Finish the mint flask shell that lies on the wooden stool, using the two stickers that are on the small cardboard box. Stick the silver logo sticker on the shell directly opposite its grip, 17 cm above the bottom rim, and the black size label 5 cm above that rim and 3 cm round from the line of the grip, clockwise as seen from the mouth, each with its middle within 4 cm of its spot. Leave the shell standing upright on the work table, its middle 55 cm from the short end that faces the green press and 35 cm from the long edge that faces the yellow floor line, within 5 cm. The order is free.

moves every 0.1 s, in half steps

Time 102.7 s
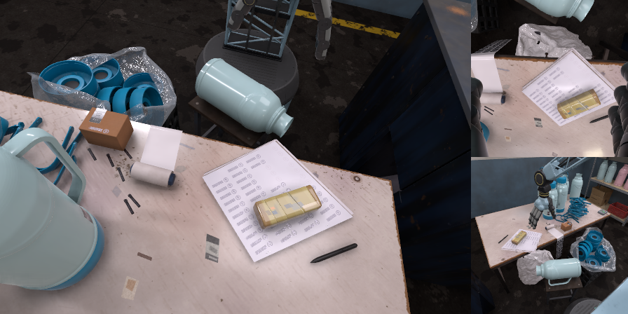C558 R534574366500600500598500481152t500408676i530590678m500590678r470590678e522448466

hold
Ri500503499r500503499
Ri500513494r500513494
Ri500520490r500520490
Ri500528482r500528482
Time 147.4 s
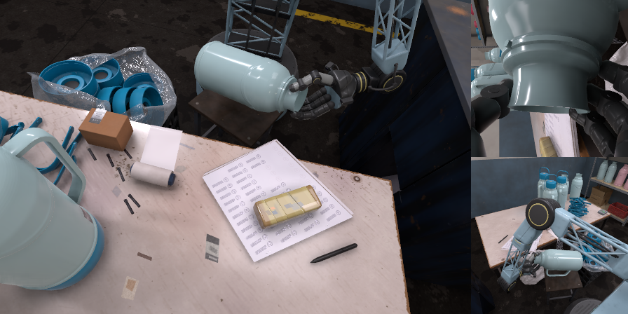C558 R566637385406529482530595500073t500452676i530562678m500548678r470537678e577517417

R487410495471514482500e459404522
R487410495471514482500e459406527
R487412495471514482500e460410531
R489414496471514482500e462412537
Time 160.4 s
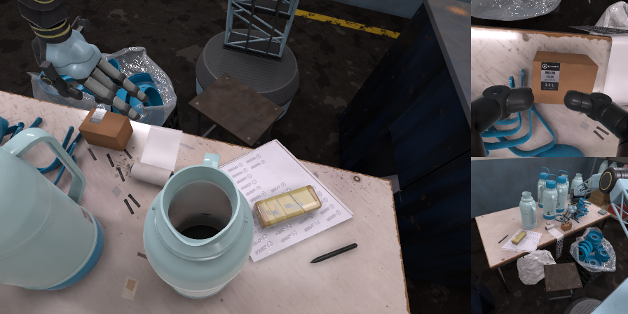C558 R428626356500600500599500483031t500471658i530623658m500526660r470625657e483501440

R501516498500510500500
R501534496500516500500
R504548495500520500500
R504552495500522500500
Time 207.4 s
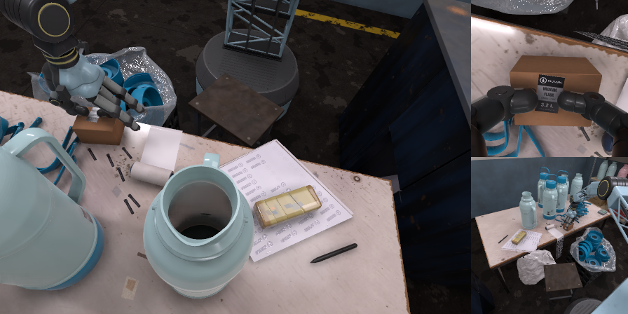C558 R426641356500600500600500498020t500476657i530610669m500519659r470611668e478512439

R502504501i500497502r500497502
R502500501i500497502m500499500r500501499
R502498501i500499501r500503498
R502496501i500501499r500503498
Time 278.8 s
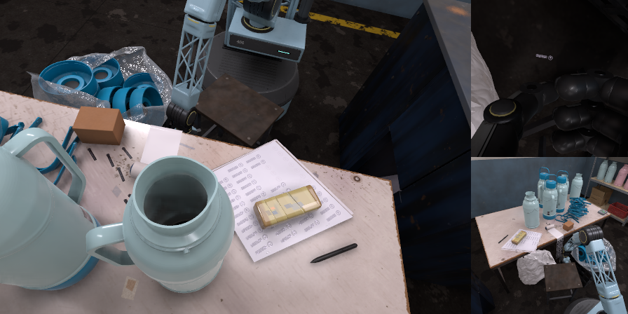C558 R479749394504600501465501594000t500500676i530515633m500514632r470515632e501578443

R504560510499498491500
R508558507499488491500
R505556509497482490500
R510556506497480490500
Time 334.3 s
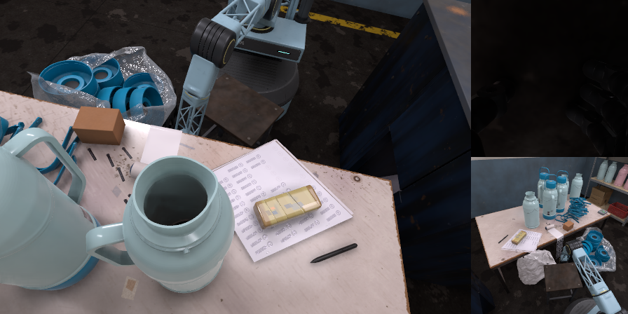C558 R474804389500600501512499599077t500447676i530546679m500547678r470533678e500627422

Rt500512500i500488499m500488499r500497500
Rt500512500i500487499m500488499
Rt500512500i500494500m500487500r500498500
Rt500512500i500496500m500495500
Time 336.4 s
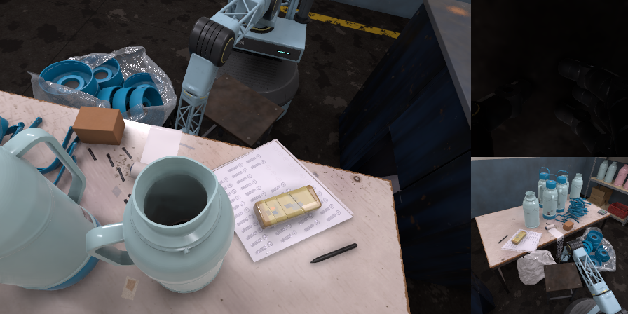C558 R474803388500600499512501599046t500468676i530518678m500538678r470518678e499627422

Ri500494500r500496501
Rt500506500r500496500
Rt500507499i500493499r500495500
Rt500507499i500493499r500495500
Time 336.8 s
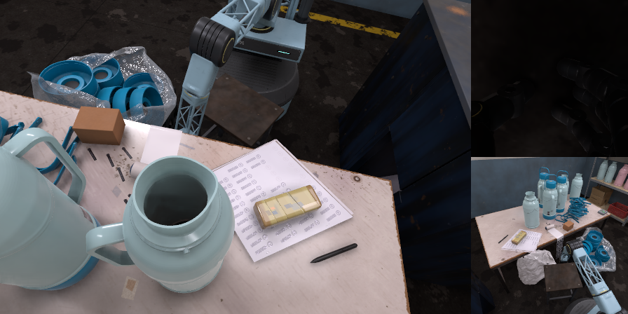C558 R474803388500600499513501599045t500470677i530517679m500539678r470514678e499626422

Rt500507499r500495500
Rt500506499i500493499r500495500
Rt500506499i500493499
Rt500506500
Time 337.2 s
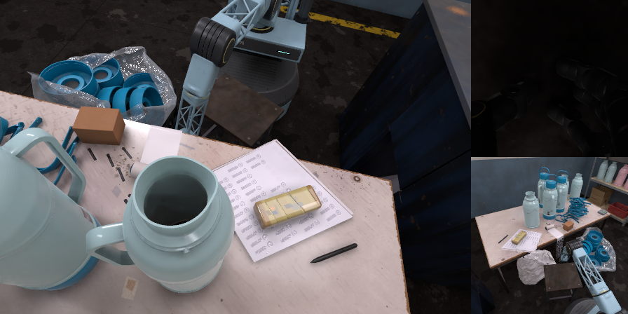C558 R474803389500600500513500599041t500474676i530516679m500539678r470508678e500627422

Ri500493499
Rt500505500i500493499
Rt500506500i500492499
Rt500507499
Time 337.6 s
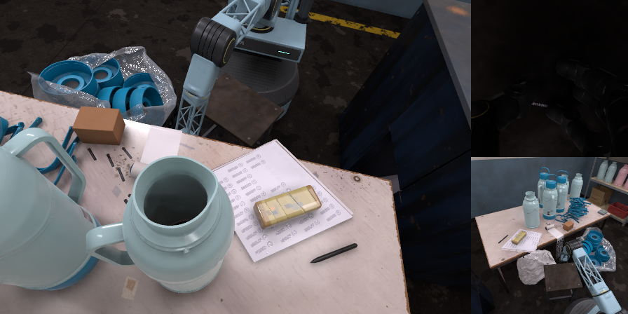C558 R474803389499600500513500599037t500478677i530516680m500539678r470507678e500626422

Rt500499499i500505498m500482500r500514500
R500508500t500495499i500509498m500484500
R500500500t500492499i500511498r500514500
R501492498i500507500m500491500r500509501
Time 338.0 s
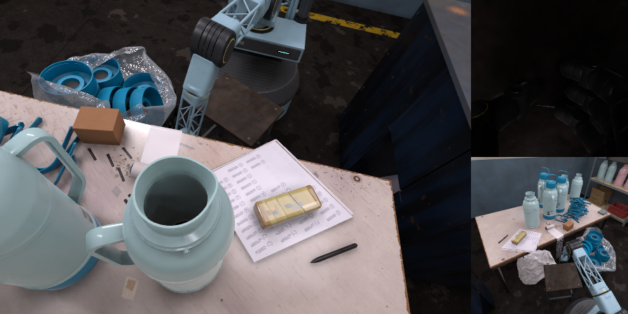C558 R474803389500600500513500599028t500478676i530520678m500530679r470517678e500626422

R500486500t500497500i500501500r500504500
R500488500t500500501m500499500
hold
Rt500501500
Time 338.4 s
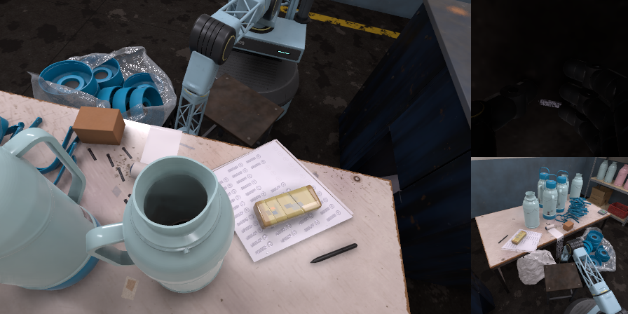C558 R474801389500600499512501599025t500474676i530524678m500523678r470523678e499624423

hold
hold
R500498500500484500500t500498500i500502501m500502500r500502500
R499498502500468500500t500495500i500505501m500506500r500505500
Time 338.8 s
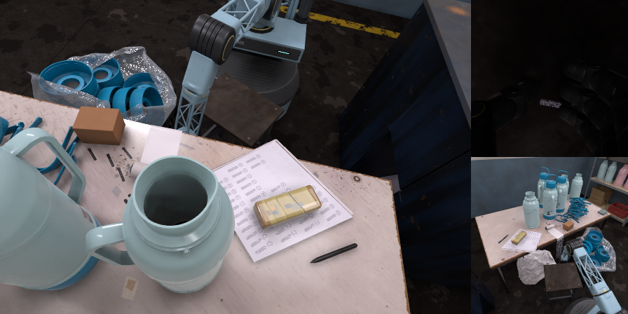C558 R474801389500600499511501599025t500475676i530523678m500523678r470523678e499624423

R499496502500454500500t500492500i500508500m500509500r500509500
R500496500500446500500t500489500i500511500m500511500r500511500
R498496499500442500500t500488500i500512500m500511500r500512500
R497498501500442500500t500487500i500512500m500512500r500512500
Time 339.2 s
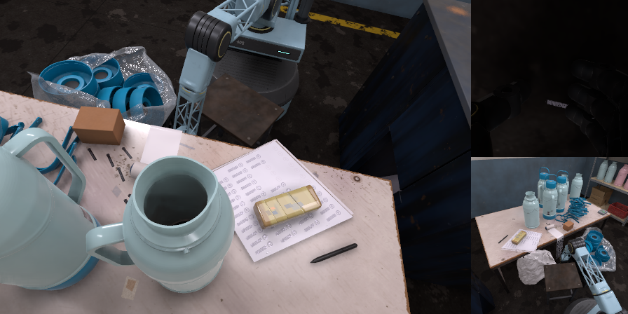C558 R474800389500600500471500596046t500464676i530534678m500534678r470534678e496623425

R499500502500442500500t500487500i500512500m500512500r500512500
R499500504500442500500t500487500i500512500m500512500r500512500
R499502504501442498500t500487500i500512500m500512500r500512500
R499502504500444500500t500487500i500512500m500512500r500512500
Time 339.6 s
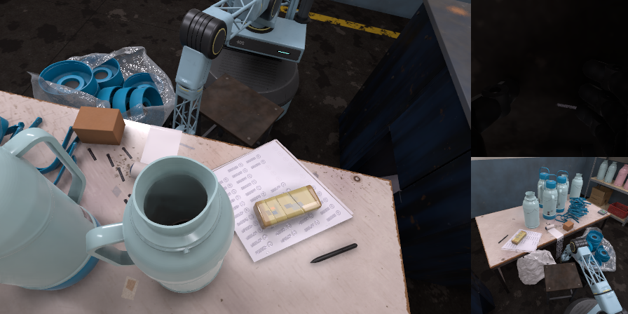C558 R474800389500600500438500578070t500452676i530546678m500546679r470546678e491623427

R499504504500450500500t500487500i500512500m500512500r500512500e476504512
R500502504500456500500t500487500i500512500m500512500r500512500
R499502504500466500500t500489500i500511500m500511500r500511500
R502502501500476500500
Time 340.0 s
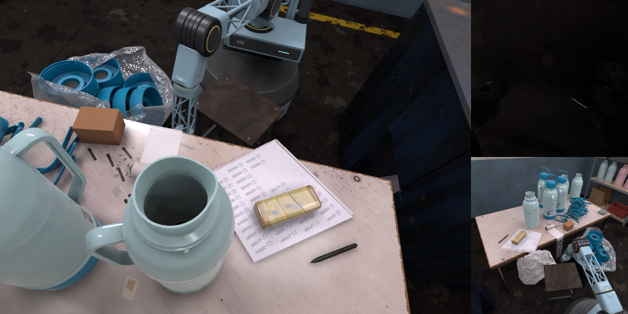C558 R473801390500600500413500549102t500436676i530562678m500562679r470562678e488624429

R499506502500486500500
R499512502
R500518500
R500518500
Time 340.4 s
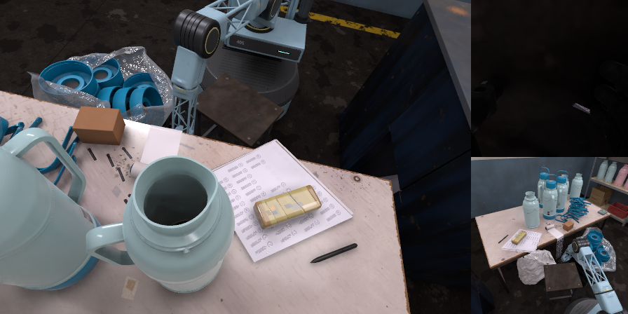C558 R473803390500600500410500543109t500433676i530566678m500565679r470565678e487626429

R500512500
hold
hold
R499502502
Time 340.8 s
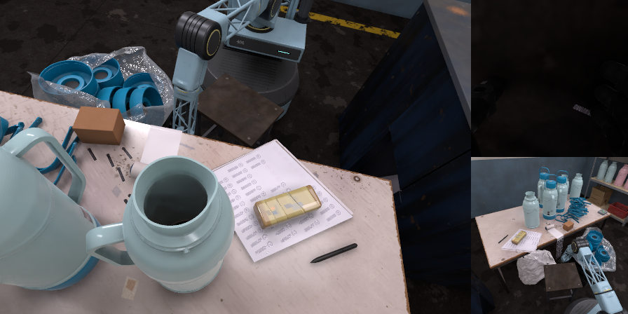C558 R473804390499600500410499544109t500433676i530566678m500566678r470566678e488626428

R499494502m500500499
R499486502
R500480500499502497500
R500486500501514498500
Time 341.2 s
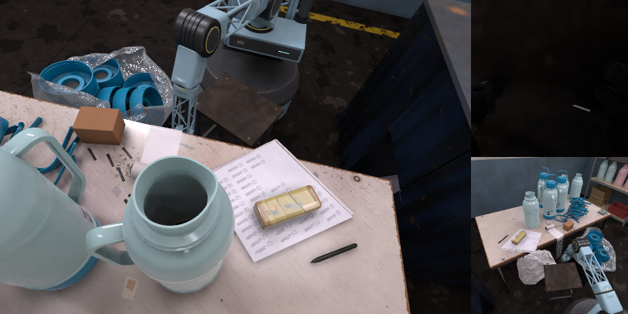C558 R473801391500600500410500544109t500433676i530566678m500565678r470566678e487624429

R501492498500526500500m500500501
R503498499500532500500
R500498500500534500500
R501500498500534500500
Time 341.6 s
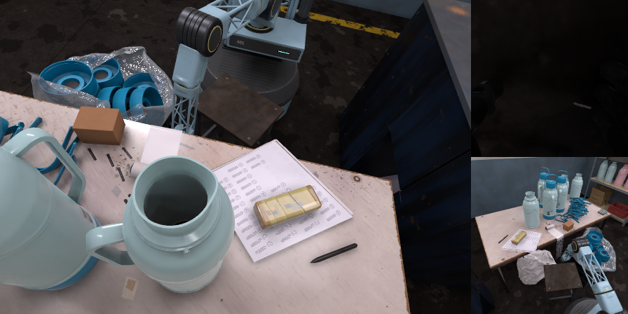C558 R473801391500600500422500562110t500433676i530566678m500566678r470566678e489623428

R501498498500534500500
R499498497500532500500
R499498497500532500500
R501500498500528500500
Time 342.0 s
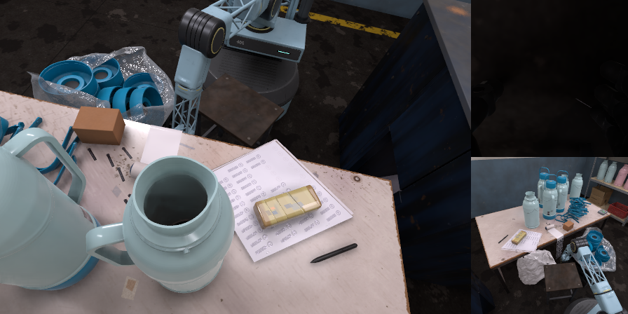C558 R473800390501600500437501577109t500433676i530566678m500565678r470566678e492623427

R500500500500524500500
R500500500500514500500
hold
hold
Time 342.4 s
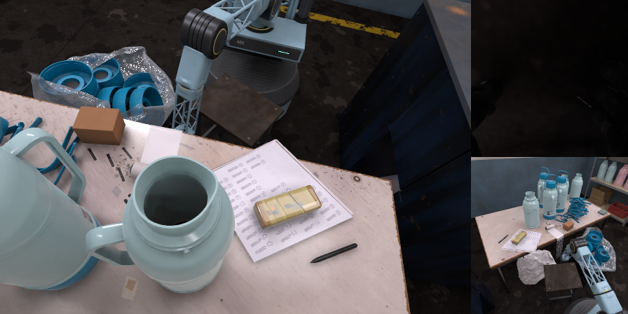C558 R473800390501600500449501586109t500433676i530566678m500565678r470566678e493623426

hold
Rt500497500i500503500m500503500r500503500
Rt500483498i500516498m500517498r500516498
Rt500467492i500535491m500535491r500535491
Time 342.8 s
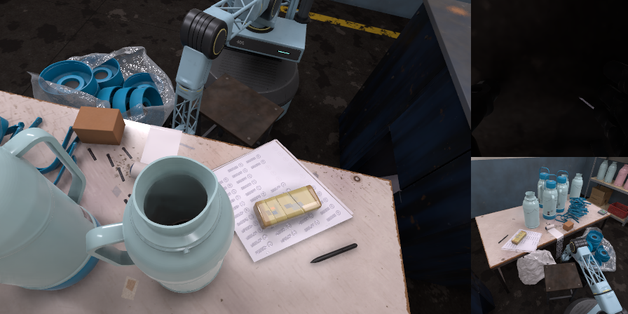C558 R473800390501600500448501586126t500425676i530574678m500574678r470574678e493623426

Rt500455483i500539488m500540487r500539488
Rt500463482i500537484m500536484r500537484
Ri500523488m500524488r500524488
Rt500488492r500513492
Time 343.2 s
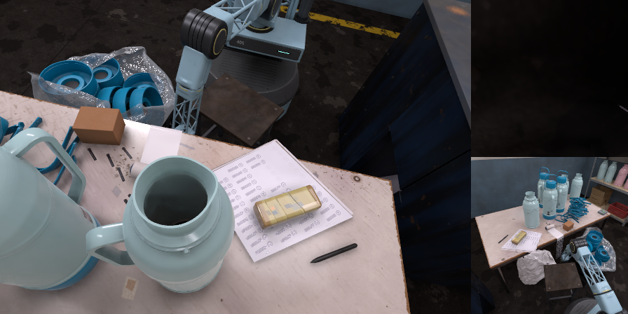C558 R473800390501600500448501586152t500386660i530616662m500616662r470616662e493623426

hold
Rt500495497m500501499
Rt500498498i500501499
Rt500499499
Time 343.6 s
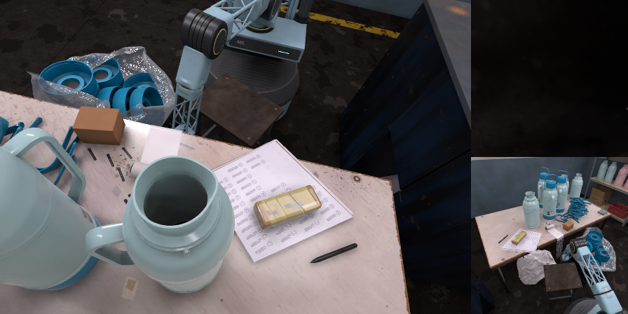C558 R473800390501600500448501586152t500381656i530618661m500619660r470619660e493623426

hold
hold
hold
hold
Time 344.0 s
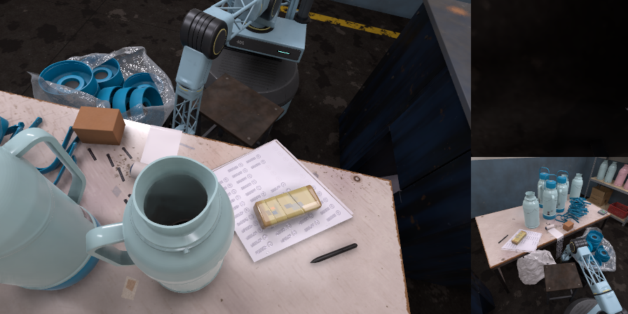C558 R473800390501600500448501586152t500381656i530618660m500619660r470619660e493623426

hold
hold
hold
hold
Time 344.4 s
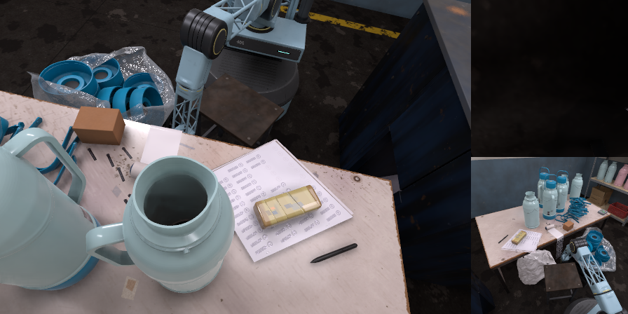C558 R473800390501600500448501586152t500380656i530618660m500619660r470619660e493623426

hold
hold
hold
hold
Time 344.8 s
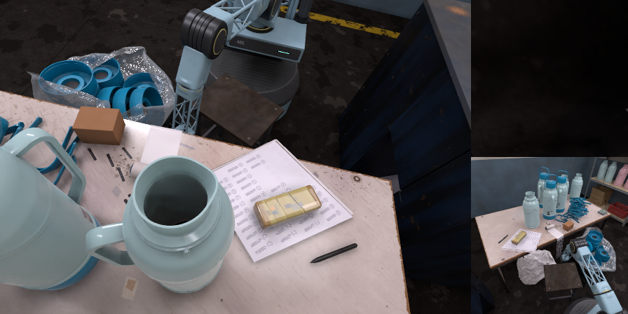C558 R473800390501600500448501586152t500380656i530618660m500619660r470619660e493623426

hold
hold
Rt500501502i500499501m500499501r500499501
Rt500505505i500495503m500495503r500495503
Rt500508507i500491505m500491505r500491505
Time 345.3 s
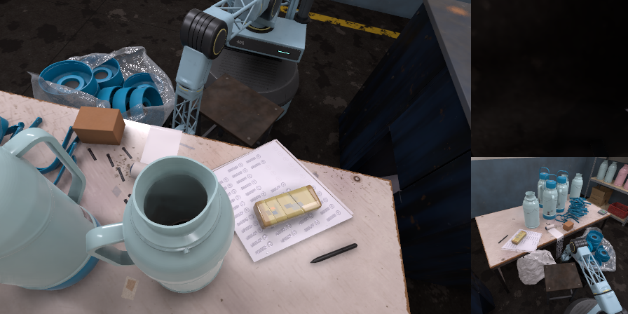C558 R473800390501600500448501586152t500380656i530618660m500618660r470618660e493623426

Rt500511509i500488507m500488507r500488507
Rt500512509i500489508m500489507r500488508
Rt500513509i500489508m500490507r500489508
Rt500513509i500489508m500490508r500489508
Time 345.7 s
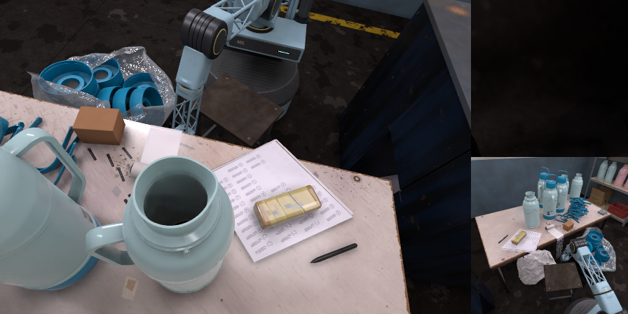C558 R473800390501600500448501586152t500391666i530606668m500606668r470606668e493623426

Rt500512508i500488508m500489508r500489508
Rt500511506i500488506m500488507r500488506
Rt500511504i500488504m500488505r500488504
Rt500511502i500488502m500488502r500488502
